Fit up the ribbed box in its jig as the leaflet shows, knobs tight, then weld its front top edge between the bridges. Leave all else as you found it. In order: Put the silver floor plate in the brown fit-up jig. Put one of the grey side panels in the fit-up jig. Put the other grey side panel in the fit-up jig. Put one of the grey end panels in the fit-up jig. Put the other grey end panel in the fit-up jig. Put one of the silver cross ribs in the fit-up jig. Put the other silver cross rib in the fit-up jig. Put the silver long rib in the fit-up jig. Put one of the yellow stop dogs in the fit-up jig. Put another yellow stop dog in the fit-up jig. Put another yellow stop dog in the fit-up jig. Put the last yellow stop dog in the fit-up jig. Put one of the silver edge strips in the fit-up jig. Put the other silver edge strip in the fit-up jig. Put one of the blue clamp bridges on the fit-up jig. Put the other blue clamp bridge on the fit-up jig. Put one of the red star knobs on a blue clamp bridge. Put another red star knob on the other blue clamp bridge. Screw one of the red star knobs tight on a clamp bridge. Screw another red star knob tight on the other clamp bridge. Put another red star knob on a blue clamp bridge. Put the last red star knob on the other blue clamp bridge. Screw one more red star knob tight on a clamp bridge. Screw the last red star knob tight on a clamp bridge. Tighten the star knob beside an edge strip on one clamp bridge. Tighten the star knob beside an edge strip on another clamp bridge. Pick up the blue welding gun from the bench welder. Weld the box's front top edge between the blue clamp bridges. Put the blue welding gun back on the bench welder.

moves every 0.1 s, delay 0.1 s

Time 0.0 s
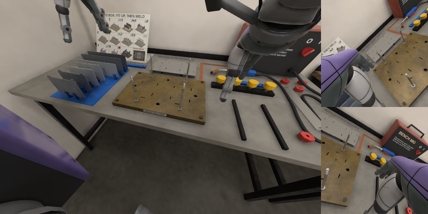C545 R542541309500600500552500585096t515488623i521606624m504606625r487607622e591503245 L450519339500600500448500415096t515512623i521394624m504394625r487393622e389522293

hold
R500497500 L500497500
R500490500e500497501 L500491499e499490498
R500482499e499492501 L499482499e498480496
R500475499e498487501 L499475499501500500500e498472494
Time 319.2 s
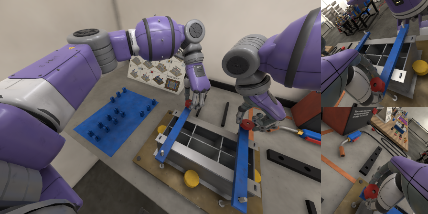C545 R569573302500600500590500456028t516525624i525568625m506568625r490543556e583501254 L527573327500600500470500595028t514475624i524431625m506432625r490457556e455528327

hold
R500500499
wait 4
R500500500
hold
hold
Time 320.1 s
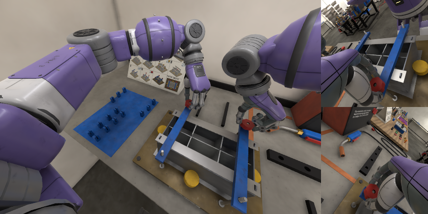C545 R569573302500600500590500456028t516525624i525568625m506567625r490543556e583501254 L527573327500600500470500595028t514475624i524431625m506432625r490457556e455528327

Rt500517496m500493498r500501500
R500499499t500511498i499494499m500495499 Lt500492498i499504499m500503499
R500498499500499500500t500503500i500498500m500499500r500499500 L500500500500499500500t500498500i500501500m500501500
R500498499500492500500t500499500i500501500m500501500r500499500 L500500500500492500500t500501500i500499500m500499500
R501498499500472500500t500499500i500501500 L499500500500471500500t500501500i500498500m500498500
R501498499500453500500t500499499i500502499m500502499e518490477 L499500500501452500500t500502500i500498500m500498500e453496497
R500499499500443500500t500498500i500503500m500503500 L498500499500442500500t500502500i500497500m500497500
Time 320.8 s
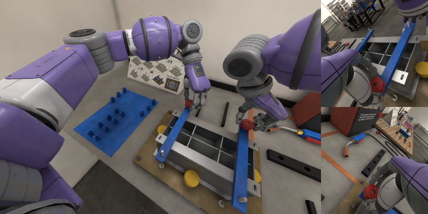C545 R569573302500600500596500471031t516522625i525569626m506568626r490542556e585500252 L527573327499600500455500589032t514477624i524430626m506431626r490457556e451528327

R499499499500444500500t499496500i500506500m500506500r500499502e527494464 L499499499500444499500t500504500i500496500m500495500r500501502e454488490
R500500499500448500500t499496500i499505500r500499505 L500500499500448498500t501503500m500495499r500502506e464484491
R500500500500452500500t499498500i499503500r500498506e529510463 L501499499500452498500m500497500r500503507
R500500500500455500500r500499506 L500499499500455499500r500502506
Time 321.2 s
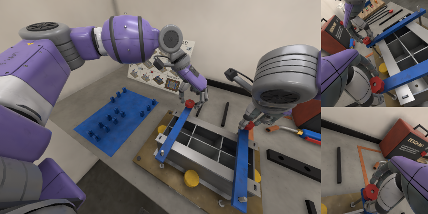C545 R569573301500600499589500546040t516519624i525574626m506574625r490541558e595498238 L527573327499600500405499531040t514480624i524426626m506425626r490458558e433523324

R501500500501456501500r500499505 L500499499500456500500t500501500m500501500r500501504e493482495
R501500500501457501500r500500504 L500500499500456500500r500500503e502480497
R501501499500455501500 L501500499500455499500
R501501499499452501500 L501500500500452499500
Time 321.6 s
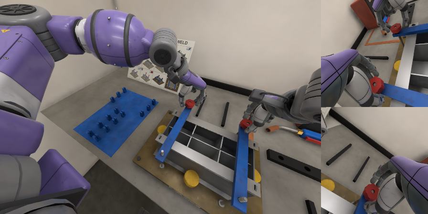C545 R569572301501600500544500590042t515518624i524575626m506575625r490540565e605503223 L527573326499600500405499469041t515481624i524425626m506425625r490460565e429516322

R502500500500454501500 L501499501500453499500e529488505
R502500501500457501500 L501499501500455500500
R501500501500459501500e506518496 L501499500500458501500
R500500502500459501500e508533502 L500501500500458501500
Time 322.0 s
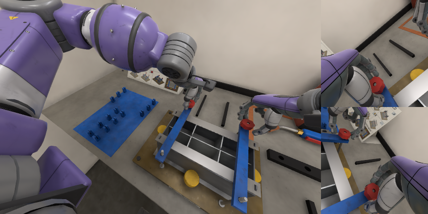C545 R569572301501600499480501598041t515518624i524575626m506575625r490540566e610509213 L527573326501600500443500418041t515481624i524425626m506425625r490460566e439511324

R501500502501457501500e507542509 L501501500500457501500
R502501500500455501500e502542517 L501501500500455501500
R501501500500450500500 L501500500500450501500e549496496
R500501500500444500500 L500500499500444501500e552484488
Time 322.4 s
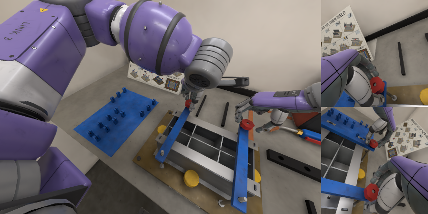C545 R570573301501600500428501569041t515518624i524575626m506575625r490540566e612523217 L527573326501600500500500400041t515481624i524425626m506425625r490460566e457508324

R499500501500442500500 L500501499499442501500e550477482
R499500501499446500500 L500499500499446501500e542479481
R499500501499464500500 L500499500500464501500
L500499500500486501500
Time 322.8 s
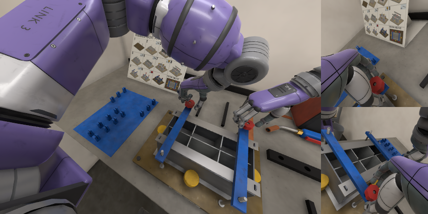C545 R569572301499600501400499497041t515518624i524575626m506575625r490540566e606528234 L527573326501600500571500430041t515481624i524425626m506425625r490460566e476501318

R500500500
hold
R500500500500500499500
hold
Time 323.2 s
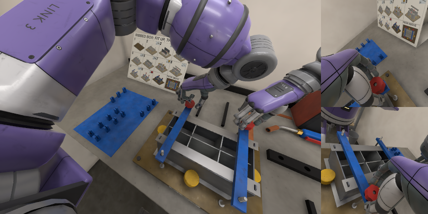C545 R569573302499600500401499485041t515518624i524575626m506575625r490540566e604529238 L527573326500600500580500440041t515481624i524425626m506425625r490460566e478501317

Rt500505500i500495500m500495500 Lt500495500i500506500m500505500
R500500500500501500500 L500500500500501500500
R500500500500502500500t500505500i500494500m500495500 Li499506500m500505500
R500500500500502500500t500504500i500494500m500495500 L500500500500502500500t500496500i499501500m500505500
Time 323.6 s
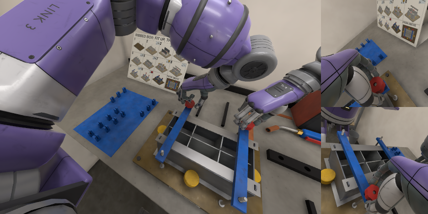C545 R569573302500600500401500486035t515522624i524572626m506571625r490540566e604528237 L527573326500600500579500439034t515478624i524429626m506429625r490460566e478501317

R500500500500514500500t500504500i500494500m500499500 L500500500500514500500t500496500m500505500e492494500
R500500500500535500500t500501500i500499500 L500500500500535499500t500499500m501500500
R501500499501552500500t500507498i499497499m500497498r500500499 L500500499500552500500t500495499i500506499m500502499e467491505
R500501500501558500500t501513497i499494498m500492497r500500497 L500500499500558500500t501488497i500509498m500505498r500500497
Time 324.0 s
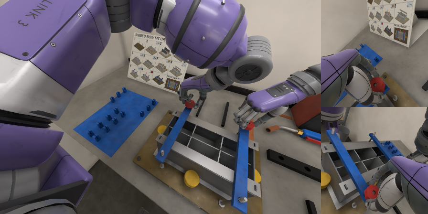C545 R569573302500600500400500508030t515524625i524568626m506570626r490540566e607528232 L527573326500600500564500423031t515476625i523429626m506432626r490460566e475499318

R500500501501556500500t501516495i498491497m500490496e512485459 L500501500500556500500t501484496i499511497m500509497
R500500501501550500500t501514496m500490497r500500497 L500500500500549499500r500500497e451512509
R501500501501546501500t501515496i499491498m500490497r500500497 L500500500500545500500t501484496i498511497m500509497r500500497
R501500501501544501500i499491498e500482488 L500500500500544500500
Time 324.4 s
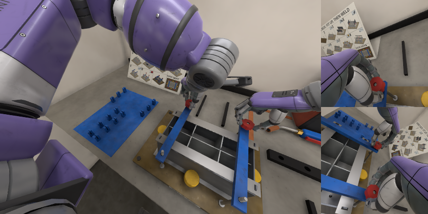C545 R569573302501600500435501576027t515526624i524567625m506570625r490540563e612523216 L527573326500600500491500400028t515474624i524431625m506432625r490460563e456500321

R501500500501543500500r500500497e499489497 L500500500500543500500r500500497
R501500500501543500500e498497506 L500500500499543500500r500499497
R501500500501545500500m499490497r500501497 L500500499499544500500
R501500500500546500500 L500501499499545500500
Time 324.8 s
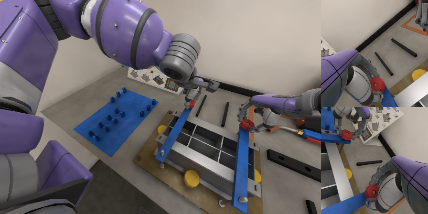C545 R569573302501600500491500600027t516526624i524567625m507570625r490540559e612519214 L527573326500600500434500425028t515474624i524431625m506432625r490460559e439505321

R501500500500545500500 L499501499499544500500i499511498r500499498
R501500500501543500500t500515496r500501498 L500500500499543500500
R501500500501541500500e485492535 L500500500499540500500e495521504
R501500500500542500500 L500500500499541499500r500499499e502533508
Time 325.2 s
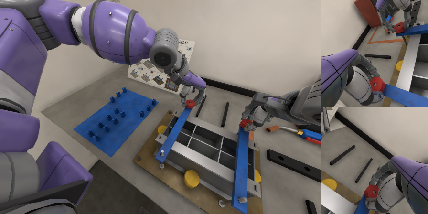C545 R569573302500600501552499586027t516526624i524567625m506569625r490541557e609518225 L527573326499600500402499478028t515474624i524431626m506432625r490458557e430510321

R501501499499544500500t499511497i499494498m500493498r500501499 L500500500500543499500e509537510
R501501499499546500500t498511498e473488539 L500501500500547500500
R500501499499550500500t499512497e466472537 L500501500500551500500
R500501499500555499500t499514497i498493499m499492498e458461535 L500500500500556500500
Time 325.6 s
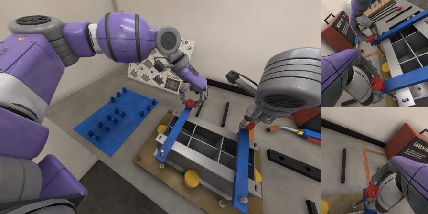C545 R569573302500600501592500540027t516525624i525567625m507569625r490543555e600514240 L527573327500600500407500538028t515474624i524431626m506432625r490457556e434522324

R500501498500558499500t499516496i498492498m499491497e457467531 L500500500500558500500
R500501498500551500500e466480523 L500500499500552500500
R500501498500531500500 L500500499500532500500
Lt501485496m500508497
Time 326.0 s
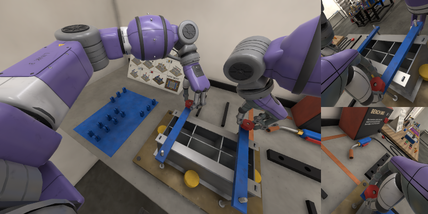C545 R569573302501600501594499465027t516525624i524566625m506569625r490543555e585501253 L527573327500600499460501592028t515475624i524431626m506432625r490457556e452526327

Lt500486497i499509498m500506498
R499501499499500501500 Lt500489497i499508498m500505498
hold
hold
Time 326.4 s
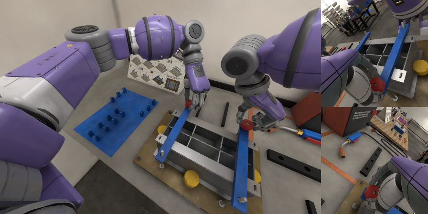C545 R569573302501600501589499455027t515525624i524566625m506569625r490543555e583501254 L527573327500600499470501595028t515475624i524432626m506433625r490457556e455526327

R500500500500500500500
hold
hold
hold
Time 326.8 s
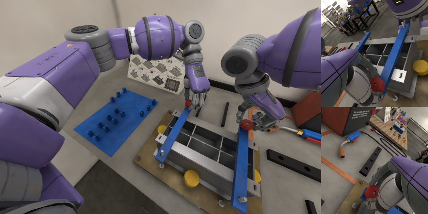C545 R569573303501600500589499454027t515525624i524566625m506569625r490543555e583502255 L527573327500600499469501595028t515476624i524432626m506433625r490457556e455526327

R500500500500500500500
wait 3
R499500499500498500500t500514497i499494499m500493498 Lt501490498i499506499m500504499
R499501498500493500500t500506499i500498499m500497499 L500500500501495500500t501496499i499503499m500502499
R499501498500475501500t500499500i500501500m500501500 L499500500501476500500t500501500i500499500m500499500
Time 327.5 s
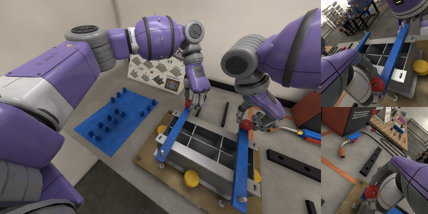C545 R569573303501600500590499456027t515525624i524567625m506569625r490543555e583502254 L527573327500600499469501595028t515476624i524432626m506432625r490457556e455526327

R498501498500455501500t499499500 L499500500501456500500t500501500i500499500m500499500e458495497
R498501498500443500500t499498500i500501500m500502500 L499500500500444499500t500502500i500498500m500498500
R498500498500442500500t499498500i500502500m500503500e527492464 L499500500500443499500t501502500i500498500m500498500
R499500499500447501500t499496500i500504500m500505500r500500501 L500500500500447499500t500504500i500495500m500496500e463483489
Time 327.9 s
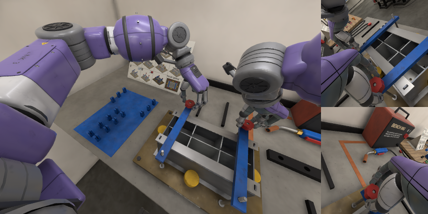C545 R569574302501600500599499517032t515523624i524570626m506571625r490543555e589499247 L527574327500600501420499560033t514478624i524430626m506429625r490457556e441525326

R499500499500453501500i499505500r500498505 L500499500500452498500t500503500i500495500m500496500r500502505
R499500499500456500500r500498507e529515463 L500499499500456498500r500501505e483478491
R500500499501458500500t500499500i500502500r500498508 L500499499500458499500i499499500r500500506
R501500499501458501500 L500499499500459500500r500501506e498488497
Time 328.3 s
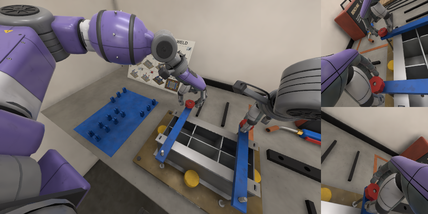C545 R568573302500600500566500575041t515519624i523575626m506575625r490541561e600500232 L527574327500600501400500496041t514481624i524425626m506425625r490459560e430517322

R501499499500458501500r500500504 L501500499500458500500e507497502
R500500499500455501500r500500502 L501500499500454499500
R501500500500454501500 L501499500501453499500r500500501
R502501500500457501500 L501500500500456499500
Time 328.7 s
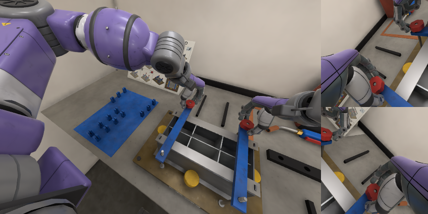C545 R568574301500600500511501599041t515519624i524575626m506575625r490540566e608506218 L527574326500600501421501439041t514481624i523425626m506425625r490460565e432514322

R502500500501459501500 L501500500500459500500e536491505
R501500501501461501500e507525497 L500500501500460500500
R501500501501458500500e507536505 L500500500500458501500
R501500501500456500500 L501500500500456501500
